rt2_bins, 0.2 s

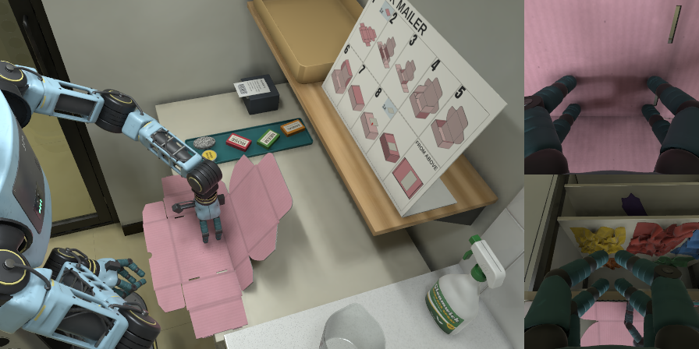R 242 -50 775, 67 -1 -74, 1 100 -1, 6, tips 19 -11 131, 19 11 131, -19 11 131, -19 -11 131. L 465 45 817, 0 0 -100, 1 100 0, 75, tips 19 46 131, 19 -45 131, -19 -45 131, -19 45 131. Base. Camera 340 -638 1906, 24 58 -78, 95 -31 6

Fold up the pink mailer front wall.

0 128 128 128 129 128 128 241 128 128 128 128 128 128 128 128 128 128 128 128 128 128 128 128 128 128 86 128 128 128 128 128 128 128 127 128 128 128 128 128 128 128
